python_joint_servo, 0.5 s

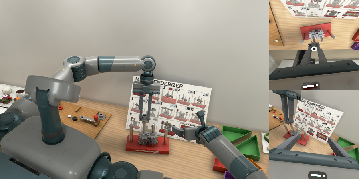R joints 97 77 -101 128 -112 31 -155, 608 -274 228, 65 53 -54, 63 -78 0, 128. L joints 95 9 -88 71 -67 95 -92, 605 -49 205, -31 -14 -94, 41 -91 0, 25. Torso joints 733. Base. Camera -460 -565 1169, 73 39 -57, 49 -87 2
right.servo_j([1.686, 1.338, -1.757, 2.236, -1.958, 0.540, -2.714])
right.gripper.move(0.128)
left.servo_j([1.652, 0.153, -1.534, 1.242, -1.164, 1.653, -1.601])
left.gripper.move(0.025)
torso.move(0.733)
base.move(0.000, 0.000, 0.000)

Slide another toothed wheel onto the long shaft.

left.servo_j([1.634, 0.157, -1.541, 1.249, -1.178, 1.637, -1.604])
left.gripper.move(0.000)
